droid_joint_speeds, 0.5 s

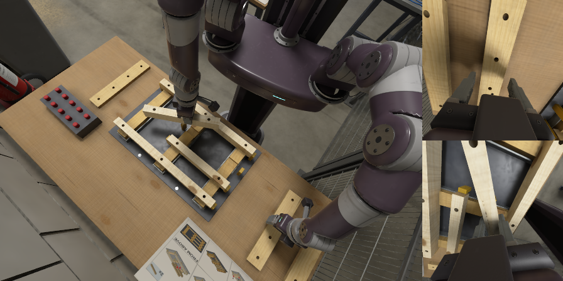R joints -2 26 17 135 16 2 58, 308 -178 133, -1 1 -100, -95 -31 0, 27. L joints 13 51 23 79 -1 26 -23, 489 286 50, 0 1 -100, -18 -98 -1, 74. Torso joints 789. Base. Camera 582 7 768, -34 -11 -93, -47 88 7

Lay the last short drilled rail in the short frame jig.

[-0.65, 0.46, -0.62, 0.00, -0.27, 0.14, 1.63, 0.82, 0.00, 0.00, 0.00, 0.00, 0.00, 0.00, 0.00, 0.22, 0.000, 0.000, 0.000, 0.000]
